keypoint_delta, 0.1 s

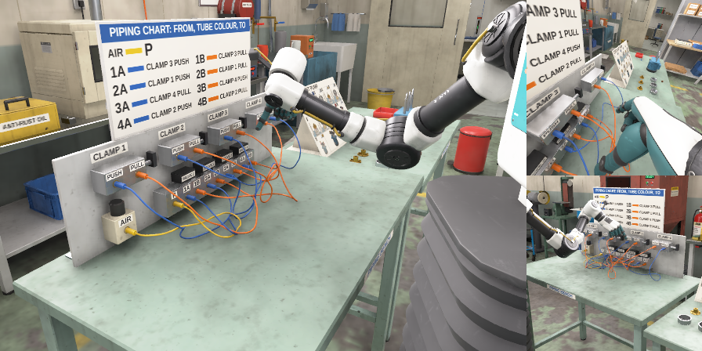R 19 292 1100, -40 89 23, 49 0 87, 69, tips 15 -10 124, 15 103 124, 6 43 74, -10 40 66, -21 39 59. Base. Camera 528, 0 38 92, 100 -1 0

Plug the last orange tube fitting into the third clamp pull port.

R503494475503499475486500493t500498499i500502499m500500500r500500500l500500501 B500500500
